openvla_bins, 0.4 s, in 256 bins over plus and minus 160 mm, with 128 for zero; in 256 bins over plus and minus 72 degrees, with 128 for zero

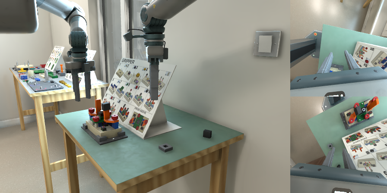R 30 -5 774, 1 97 25, -4 -25 97, 33. L -286 3 1041, 0 97 25, 58 -21 79, 50. Base. Camera 367, 0 -97 -25

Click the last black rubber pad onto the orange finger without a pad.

196 138 138 128 155 136 66 128 128 128 128 128 128 99 128 128 128
